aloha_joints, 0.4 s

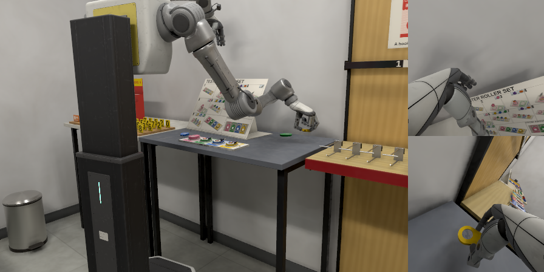R joints 21 22 1 76 -16 -91 89, 611 -546 907, 10 0 -100, 0 -100 0, 19, tips 16 25 122, 17 74 123, 7 47 71, -11 45 63. L joints 114 37 -89 78 -95 72 -112, 674 -41 1347, 0 0 -100, -100 0 0, 104, tips 9 10 133, 25 -112 135, 7 -113 135, -11 -113 131. Torso joints 892. Base. Camera -950 -919 1196, 84 51 -19, 51 -86 -3
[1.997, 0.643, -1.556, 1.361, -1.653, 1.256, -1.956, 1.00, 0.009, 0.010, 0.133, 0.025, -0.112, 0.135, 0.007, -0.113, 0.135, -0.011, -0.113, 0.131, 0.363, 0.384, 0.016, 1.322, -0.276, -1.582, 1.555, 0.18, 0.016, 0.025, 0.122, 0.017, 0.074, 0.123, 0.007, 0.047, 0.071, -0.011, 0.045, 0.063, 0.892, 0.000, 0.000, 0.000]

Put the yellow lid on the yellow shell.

[1.997, 0.643, -1.557, 1.360, -1.654, 1.256, -1.957, 1.00, 0.009, 0.010, 0.133, 0.025, -0.112, 0.135, 0.007, -0.113, 0.135, -0.011, -0.113, 0.131, 0.207, 0.457, 0.001, 1.555, -0.106, -1.424, 1.235, 0.04, 0.016, 0.034, 0.120, 0.019, 0.066, 0.121, 0.007, 0.049, 0.068, -0.012, 0.047, 0.060, 0.892, 0.000, 0.000, 0.000]
